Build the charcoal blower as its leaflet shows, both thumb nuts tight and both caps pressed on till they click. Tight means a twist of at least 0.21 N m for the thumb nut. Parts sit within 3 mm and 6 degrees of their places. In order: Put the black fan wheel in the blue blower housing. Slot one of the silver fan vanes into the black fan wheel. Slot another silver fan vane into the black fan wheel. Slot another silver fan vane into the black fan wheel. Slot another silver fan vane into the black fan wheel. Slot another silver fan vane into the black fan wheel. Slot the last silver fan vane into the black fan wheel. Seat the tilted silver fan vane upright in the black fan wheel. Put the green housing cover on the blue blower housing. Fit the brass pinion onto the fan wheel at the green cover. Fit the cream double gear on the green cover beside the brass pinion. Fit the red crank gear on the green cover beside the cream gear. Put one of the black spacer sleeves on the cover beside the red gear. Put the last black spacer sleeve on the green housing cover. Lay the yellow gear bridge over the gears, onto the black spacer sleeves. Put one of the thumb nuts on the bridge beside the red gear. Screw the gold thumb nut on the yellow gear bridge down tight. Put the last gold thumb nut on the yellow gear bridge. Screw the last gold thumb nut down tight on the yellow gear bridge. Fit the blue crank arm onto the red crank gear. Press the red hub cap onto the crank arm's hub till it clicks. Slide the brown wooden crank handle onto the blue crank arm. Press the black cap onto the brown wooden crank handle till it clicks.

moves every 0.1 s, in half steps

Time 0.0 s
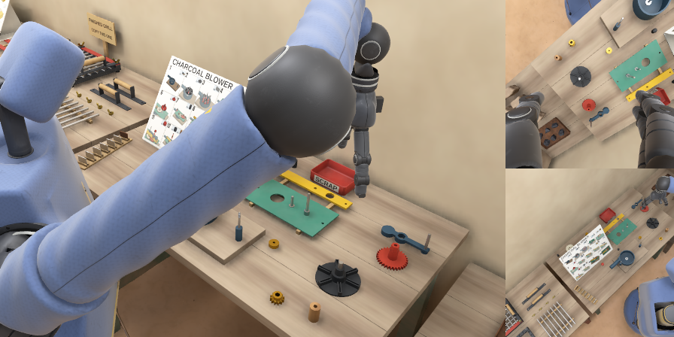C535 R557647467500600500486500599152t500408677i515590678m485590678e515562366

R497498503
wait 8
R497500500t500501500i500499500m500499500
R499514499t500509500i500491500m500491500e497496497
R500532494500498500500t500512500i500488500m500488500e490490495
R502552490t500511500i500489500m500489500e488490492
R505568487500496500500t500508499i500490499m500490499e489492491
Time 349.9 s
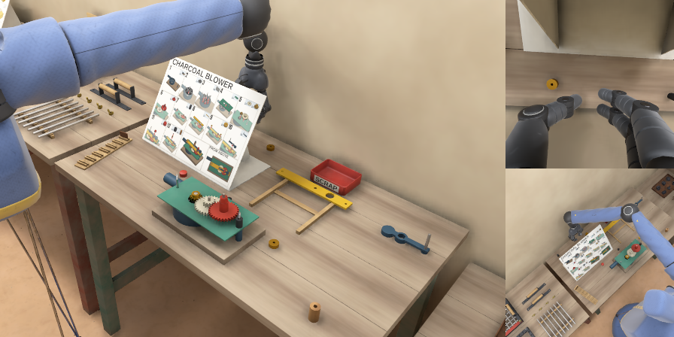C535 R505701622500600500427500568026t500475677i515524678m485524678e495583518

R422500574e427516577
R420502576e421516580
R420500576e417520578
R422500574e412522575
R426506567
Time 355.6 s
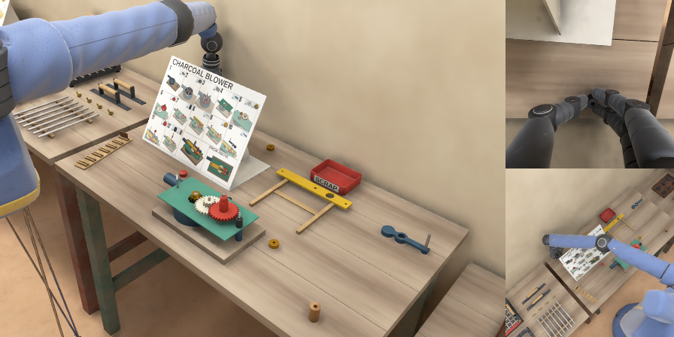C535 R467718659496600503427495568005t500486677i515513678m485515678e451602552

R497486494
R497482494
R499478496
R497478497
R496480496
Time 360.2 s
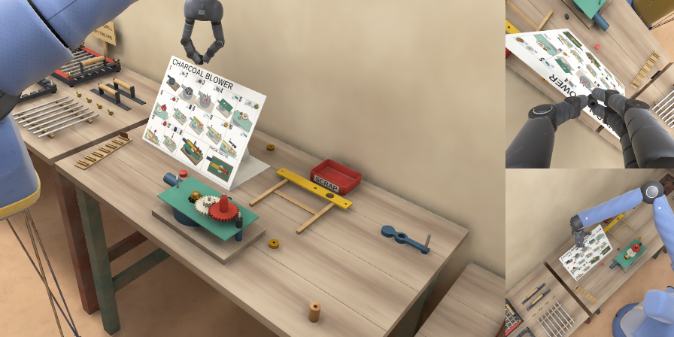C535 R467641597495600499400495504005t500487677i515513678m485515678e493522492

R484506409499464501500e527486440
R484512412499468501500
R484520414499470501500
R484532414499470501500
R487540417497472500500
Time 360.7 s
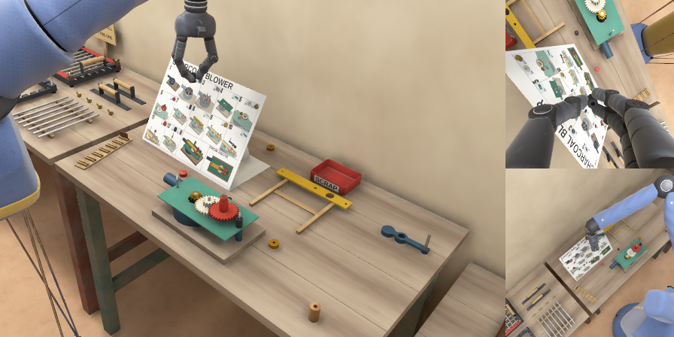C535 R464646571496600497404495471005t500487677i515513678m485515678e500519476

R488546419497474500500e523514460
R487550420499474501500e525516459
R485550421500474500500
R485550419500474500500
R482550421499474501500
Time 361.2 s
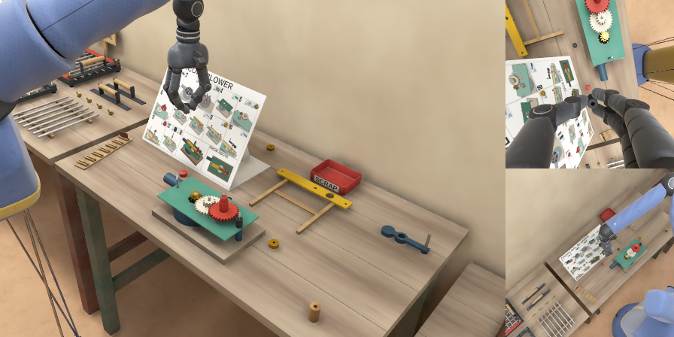C535 R461660550497600496414495449005t500487677i515513678m485515678e506523466

R484550423499474501500
R484550423499474499500e521522470
R485550424499474499500e520522471
R486548431500476500500e519526477
R487550444499478501500e521532481
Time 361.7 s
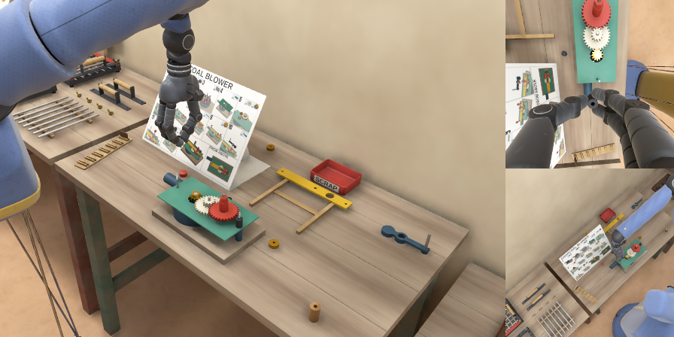C535 R458674530498600495428495431004t500487677i515512678m485515678e511529458

R490556460499486501500e519542497
R493564471e520552507
R495554486e518548508
R496538496e518552502
R496518501e514538495
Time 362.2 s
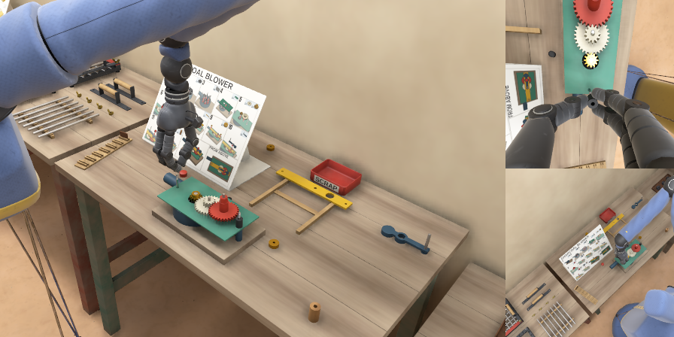C535 R457688523497600494433494426004t500487677i515512678m485515678e516541460

Re509518495
hold
hold
hold
hold
hold
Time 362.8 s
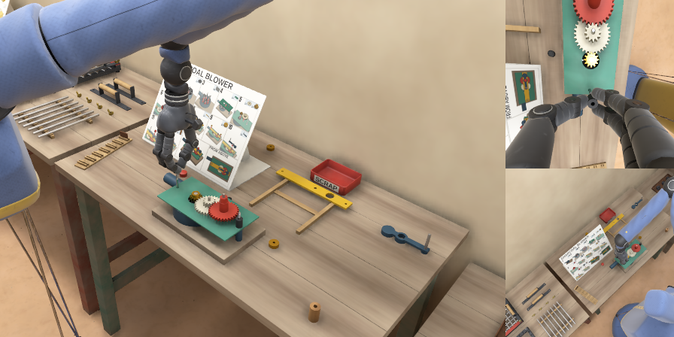C535 R457689523498600494433494426004t500487677i515512678m485515678e517543460

hold
hold
R497498503
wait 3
R496500501
R496502501
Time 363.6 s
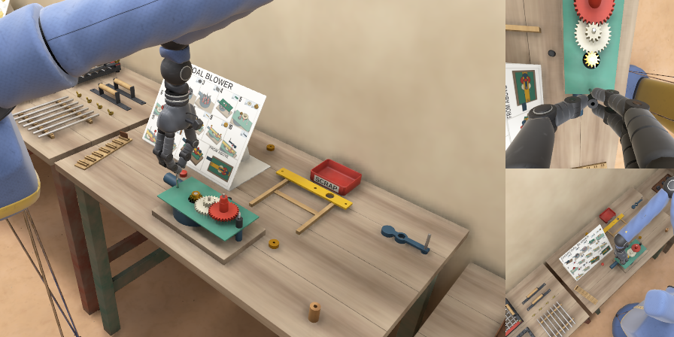C535 R457689524498600495433494426004t500487677i515512678m485515678e517543460

R497504503
R497506503
hold
R497502500
hold
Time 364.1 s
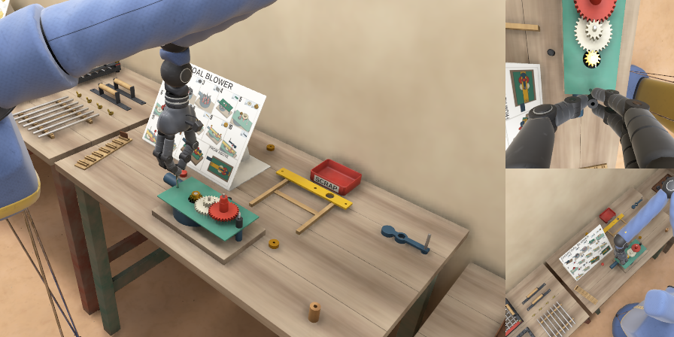C535 R456691524497600494433494426004t500487677i515512678m485515678e517544461

hold
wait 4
R499498499
hold
hold
R497500500
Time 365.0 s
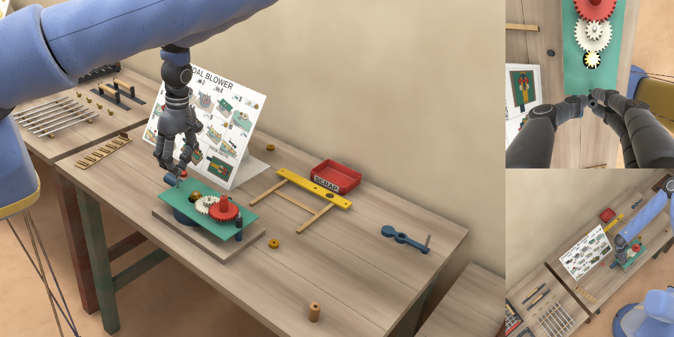C535 R457691524498600495433494426004t500487677i515512678m485515678e517544461

hold
R497502500
hold
R496502501
R496502501
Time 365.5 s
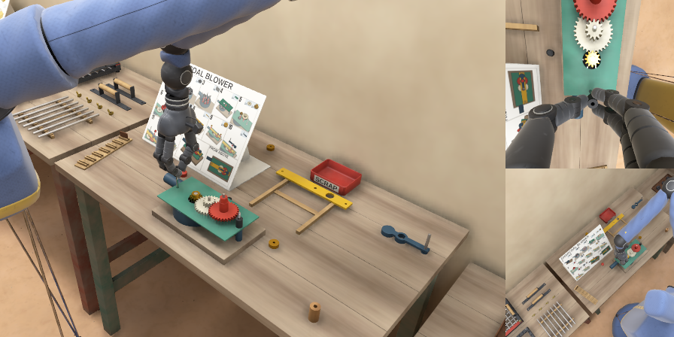C535 R457692524498600494433494426004t500487677i515512678m485515678e517545461

R497504500
R497506500
R497508500
R497508500
R497508500
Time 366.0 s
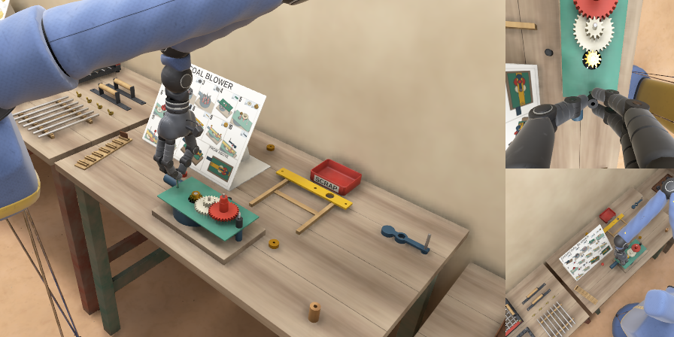C535 R457694524497600494433494426004t500487677i515512678m485515678e517547462

R499508501
R499510501
R496510501
R496510501
R496508501e509524495
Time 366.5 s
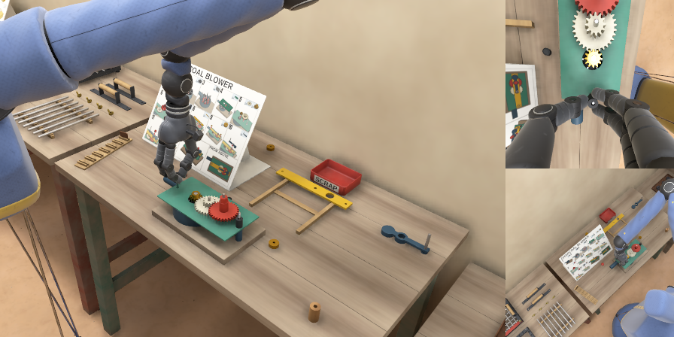C535 R457697524498600494433494426004t500487677i515513678m485515678e518549463

R497494500e502500493
hold
hold
hold
hold
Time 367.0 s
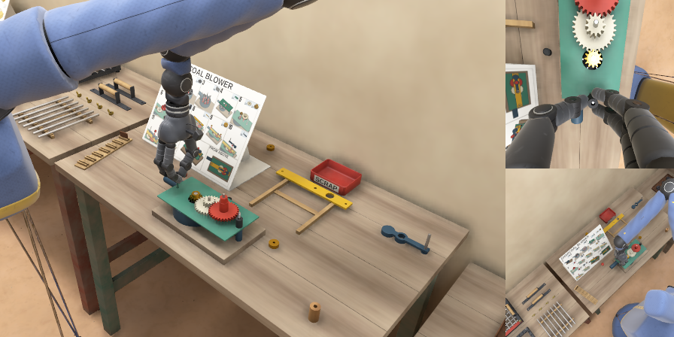C535 R457696524498600495433494426004t500487677i515513678m485515678e518549463

hold
R496498501
R496500501e509520492
R496502501e513532488
R496504501e513538485
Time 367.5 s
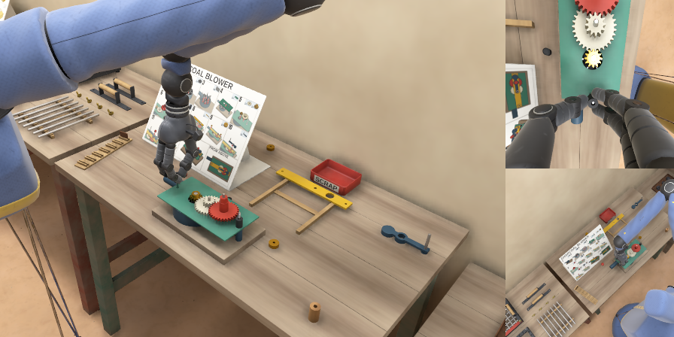C535 R457697524498600494433494426004t500487677i515513678m485515678e519552462

R496506501e509534489
R496508501
R496510501
R496510501
R496510501
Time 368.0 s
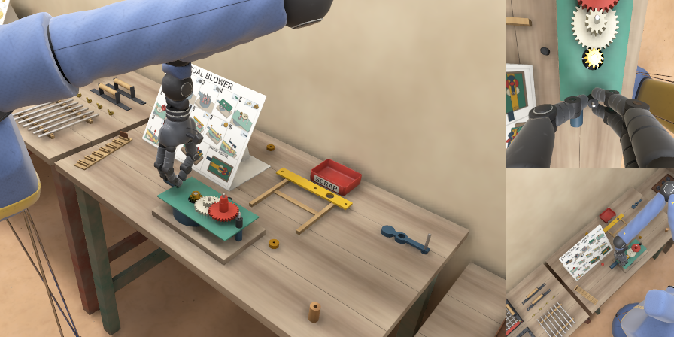C535 R457700524498600494433494426004t500487677i515513678m485515678e520557461

R496508501
R496508501
R496508501
R496506501
R496504501
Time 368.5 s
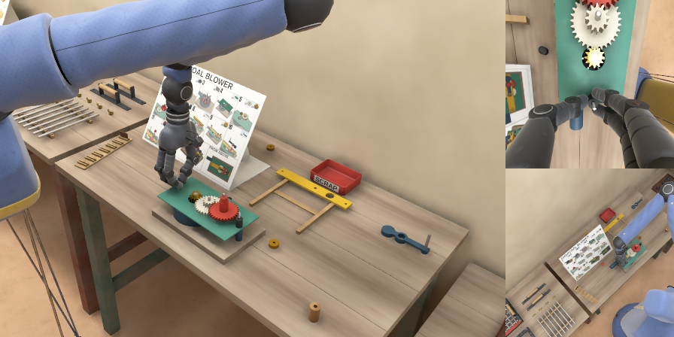C535 R457702524498600494433494426004t500487677i515513678m485515678e521559462

R496504501
R496504501
R496502501
R496498501
hold
hold
hold
hold
hold
R497498500
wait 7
Rt500502499i500498499
Rt500501500i500499500m500499500
Rt500499500i500501500m500501500
Rt500498500i500503500m500503500
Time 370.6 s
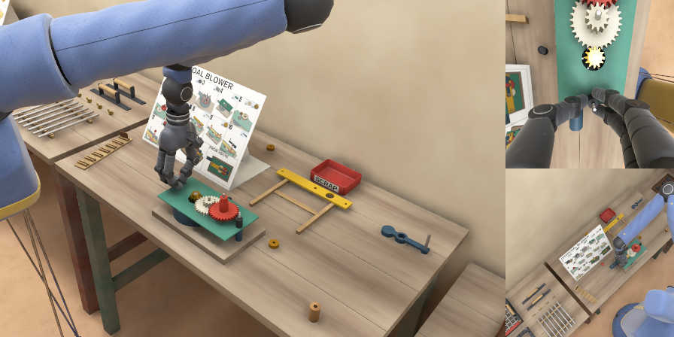C535 R457702524498600495433494426006t500486677i515513679m485515679e521559462

Rt500496500i500504500m500504500
R497498500t500494500i500505500m500505500
Rt500487500i500514500m500514500
Rt500485499i500517499m500515499
Rt500489500i500512500m500510500
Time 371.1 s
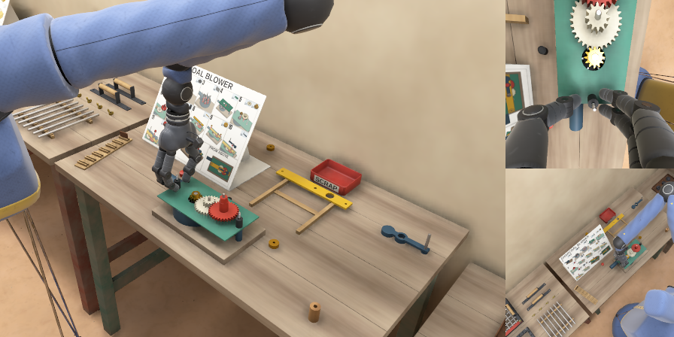C535 R457702524498600495433494426035t500471677i515528678m485529678e521559462

Rt500494500m500503500
Ri500501500
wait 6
R496494501
R496490501
R496478501
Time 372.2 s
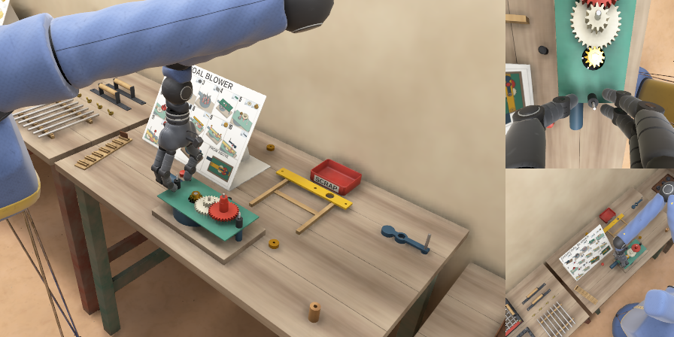C535 R457702524498600495433494426040t500468677i515531678m485530678e521559462

R497466500
R497450500503498497500
R497438500506498497500
R496434501506500497500e496454466
R496438498504502499500e493456469
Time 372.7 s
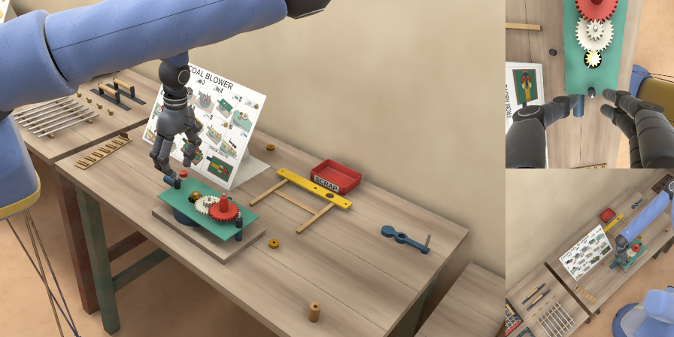C535 R456689524499600498433498426040t500468677i515531678m485530678e520550456

R496450501504500499500
R499466501
R499482501
hold
hold
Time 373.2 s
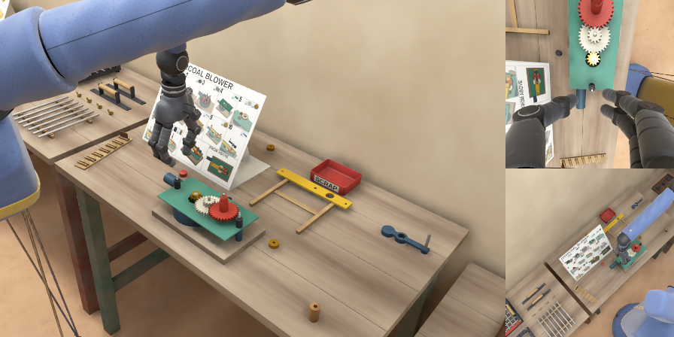C535 R456681524499600500433500426040t500468677i515531678m485530678e519544452

hold
hold
R516496494
R537496488
R560494480
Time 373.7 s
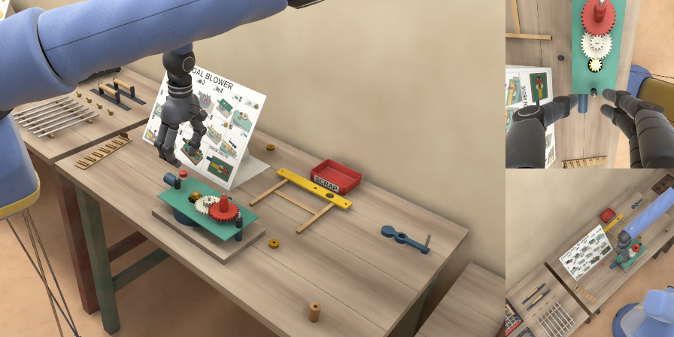C535 R462681522499600500433499426040t500468677i515531678m485530678e520544448

R576494477e509504421
R586492476e508502417
R593492477e505504420
R594494484500498497500
R589502494
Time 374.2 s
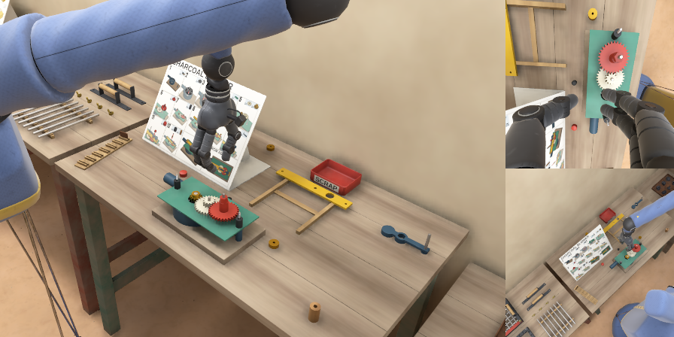C535 R486680517499600500434500425040t500468677i515531678m485530678e521545428

R589508511
R588516525e506516497
R588520534e508522512
R586522538e514548509
R585524539e514552512
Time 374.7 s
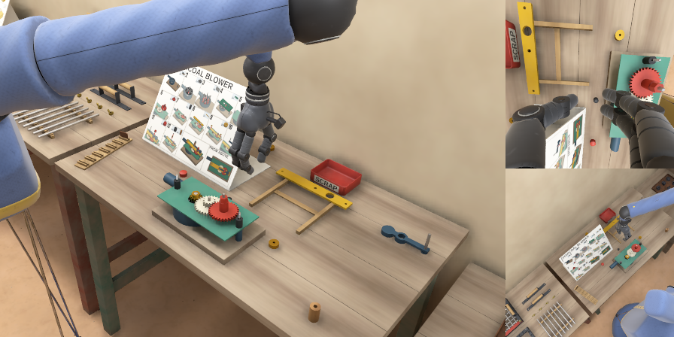C535 R510686524499600500434499425040t500468677i515531678m485530678e523551427

R586526538e510540523
R587522539e506524533
R586522541e504520540
R583524541
R582526542
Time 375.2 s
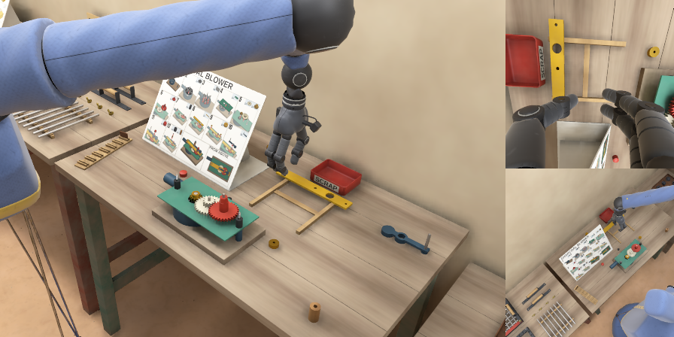C535 R534693534499600499434499425040t500468677i515531678m485530678e525558436

R576536539
R572542537
R557546532e505558541
R541548527e506564533
R525544518
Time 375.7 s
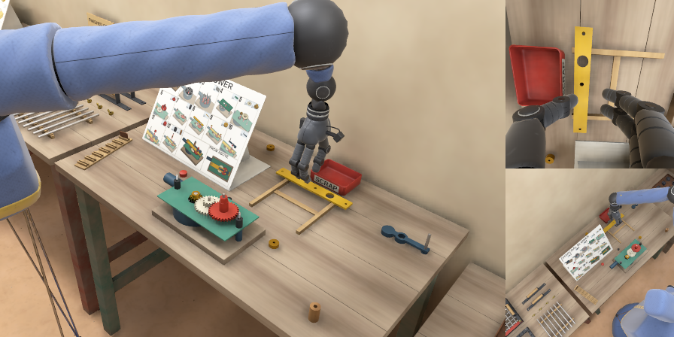C535 R550705543499600499434499425040t500468677i515531678m485530678e526570447

R513530515
R505514509
hold
hold
hold
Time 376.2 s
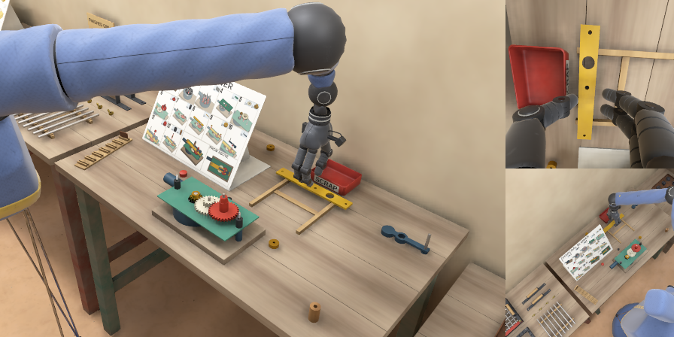C535 R552708544500600500434500425040t500468677i515531678m485530678e526573450

hold
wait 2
R494502500
R493508498
R493514498
R496518498
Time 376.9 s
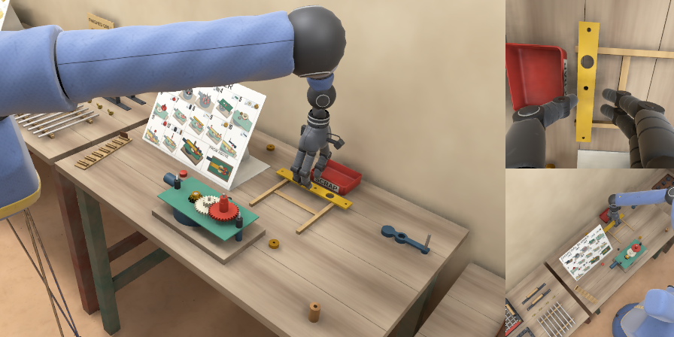C535 R551711544500600500434500425040t500468677i515531678m485530678e526574450

R496520498
R496518498
R497512500
R497508500
R496506498
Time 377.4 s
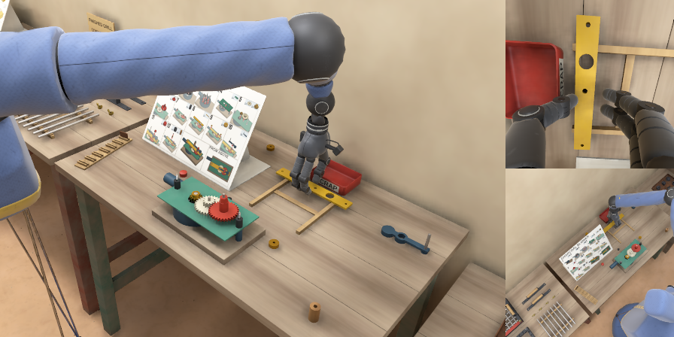C535 R551715544500600500434500425040t500468677i515531678m485530678e526577450

R493504495
R492504494
R490506492
R489508491
R489510491t500501500
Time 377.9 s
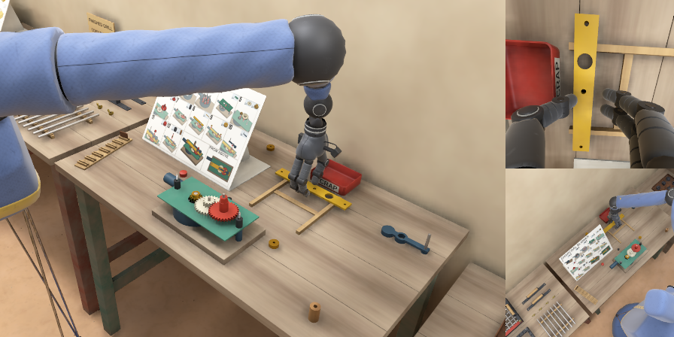C535 R549716543501600501434501425041t500467677i515531678m485530678e526578449

R490512492t500502500
R492512491
R493512493
hold
hold
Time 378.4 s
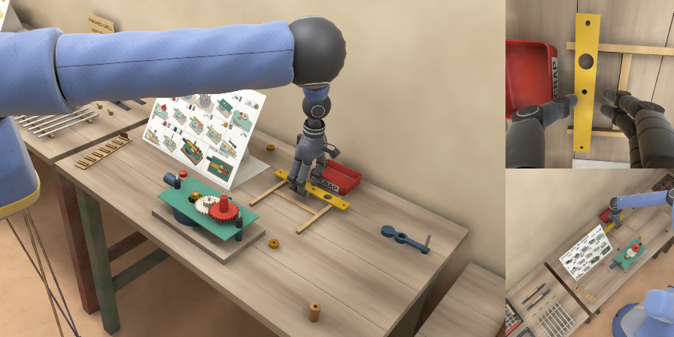C535 R549717542501600502434502425039t500469676i515531678m485530678e527578447

Rt500501501
hold
R495512494
R495514494
hold
R497498500500500500500
hold
Rt500500501
Rt500499501
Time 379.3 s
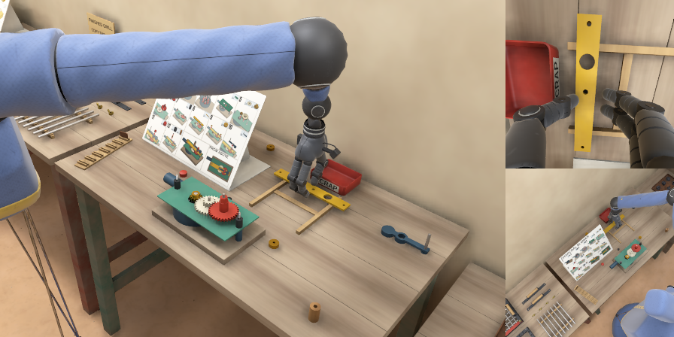C535 R549716542502600502434503425039t500469677i515531678m485530678e527578446

R496500498
hold
Rt500498501
Rt500498500
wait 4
R497496500
R499494501499500501500
R500496503497500503500
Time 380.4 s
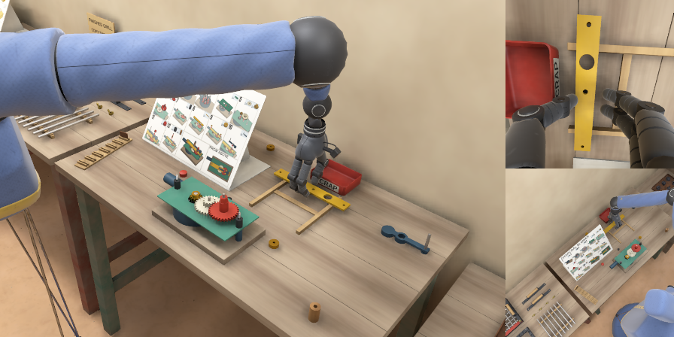C535 R549716542501600502434502425040t500468677i515531678m485530678e527578447

R501498504
R503500506
R501502504497500500500t500501500
R499504501
R497504500500500500500
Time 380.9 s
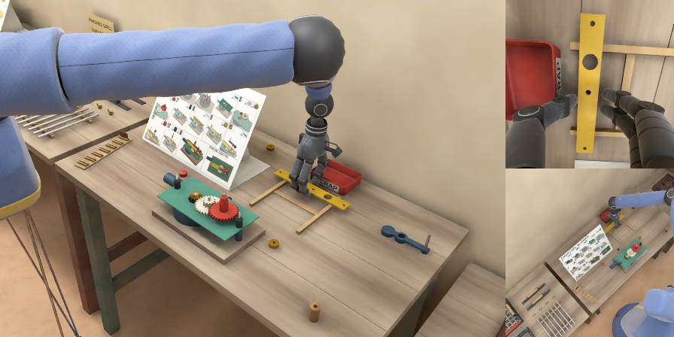C535 R550717543500600500434500425040t500468677i515531678m485530678e526579450

R497504500
R496504498
R494504497
R494502497t500500499
R496500498
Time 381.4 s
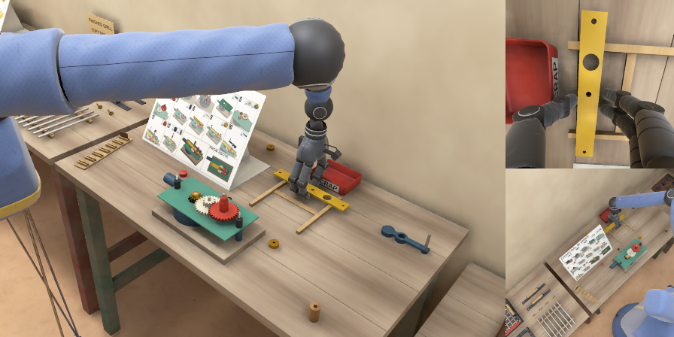C535 R550719543500600500434500425040t500468677i515531678m485530678e526580450

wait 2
Rt500501500
hold
R497498500
hold
R497500500
hold
R497500500
R497500500t500501501
R497496500
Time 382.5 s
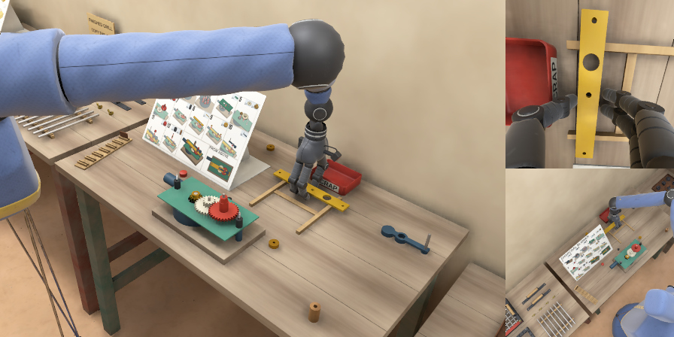C535 R550719543500600500434500425040t500468676i515531678m485530678e526580450

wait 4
Rt500500499
Rt500502499i500498500m500497500
Ri500495500m500495500
Rt500501500m500495500
Ri500495500m500495500
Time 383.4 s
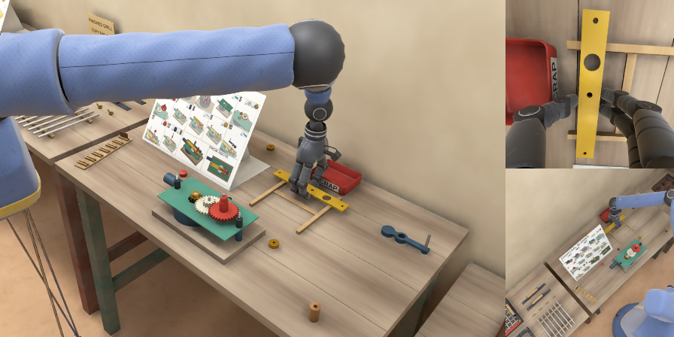C535 R550719543500600500434500425034t500469677i515526678m485526678e526580450

Ri500495500m500495500
Rt500503499i500498499m500498499
Rt500512496i500493497m500492497
Rt500521493i500487495m500486495
Rt500524491i500484494m500483494
Rt500523492i500483495
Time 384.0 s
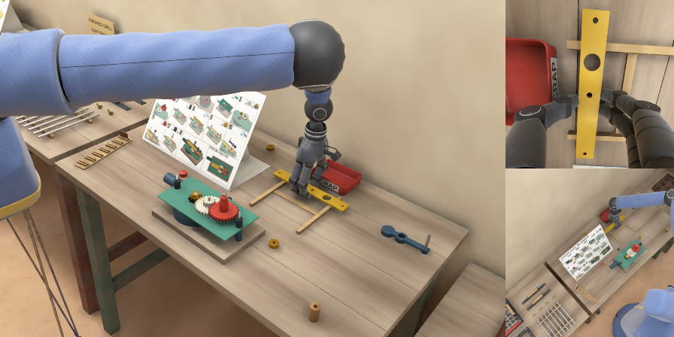C535 R550719543500600500434500425030t500472676i515525677m485524678e526580450

Rm500482494
hold
Ri500483494
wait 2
R497494500
R497492500
R497488500
R496486498
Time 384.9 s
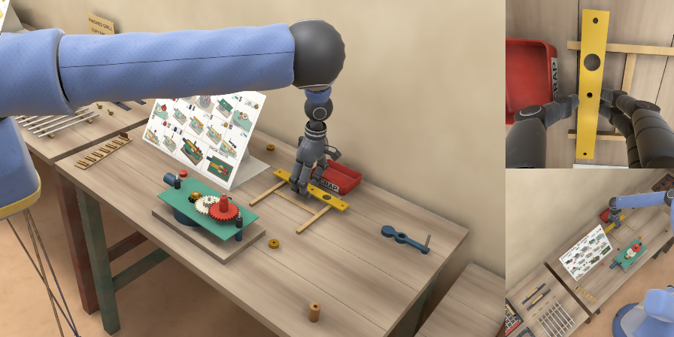C535 R550719543500600500434500425030t500472676i515525678m485524678e526580449

R496484498
R496484498
R496482498
R494482497
R496484498
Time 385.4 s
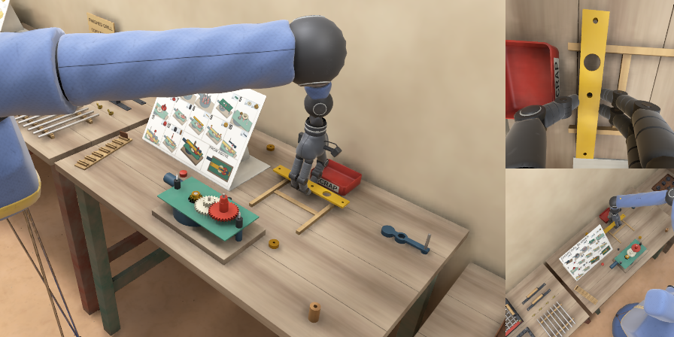C535 R549715542500600500434500425030t500472676i515525678m485524678e526578448

R496488498
R497492500
hold
hold
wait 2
R490486495
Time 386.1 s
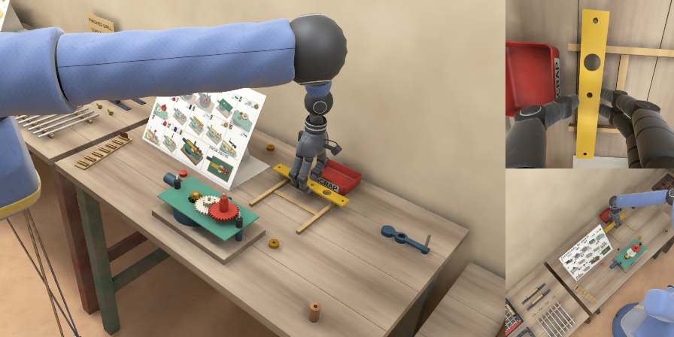C535 R549714542500600500434500425030t500472676i515525678m485524678e526577448

R484474488
R477460481
R470454476499498501500
R466448474
R464448473499498501500
